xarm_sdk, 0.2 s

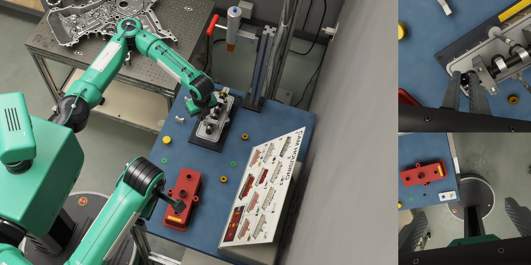R 501 -18 524, 0 0 -100, 0 -100 0, 110. L 453 509 131, 0 0 -100, 68 73 0, 12. Base. Camera 747 -351 1672, -16 45 -88, 94 34 1
right.set_servo_cartesian([500.8, -17.8, 523.5, 179.9, 0.1, 0.0])
right.set_gripper_position(850)
left.set_servo_cartesian([452.9, 508.7, 130.9, 179.8, -0.1, 136.9])
left.set_gripper_position(93)
base.move(0.0, 0.0, 0.0)

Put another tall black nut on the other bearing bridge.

right.set_servo_cartesian([500.7, -17.7, 523.6, 179.9, 0.0, 0.0])
left.set_servo_cartesian([463.1, 526.4, 138.6, 179.9, -0.1, 142.9])
left.set_gripper_position(0)
